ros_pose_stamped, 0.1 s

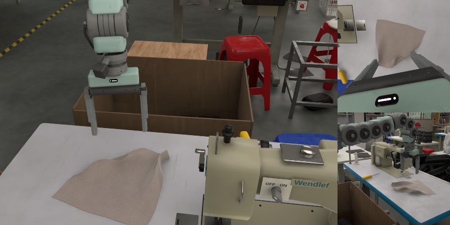R 792 -32 149, 14 5 -99, 23 -97 -2, 110. Base. Camera 1447 183 641, -83 -12 -55, -14 99 0
pose: {position: {x: 0.7918, y: -0.0318, z: 0.1486}, orientation: {x: -0.991, y: -0.114, z: -0.070, w: 0.019}}
gripper: {position: 0.1100}
base: {forward: 0.0000, left: 0.0000, turn_left: 0.000}

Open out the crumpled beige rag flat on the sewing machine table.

pose: {position: {x: 0.8116, y: -0.0240, z: 0.1195}, orientation: {x: -0.981, y: -0.162, z: -0.102, w: 0.027}}
gripper: {position: 0.0700}
